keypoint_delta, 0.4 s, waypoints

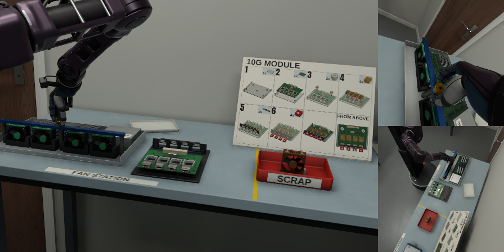R -348 352 1064, 0 100 -1, -59 1 81, 38, tips 13 14 104, 19 65 105, 5 65 105, -8 34 54, -18 33 48. Base. Camera 447, 2 31 95, 100 -5 0

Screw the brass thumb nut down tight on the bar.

R502500501507500516491499488t500500500i500500500m500500500r500500501l501500502 B500500500
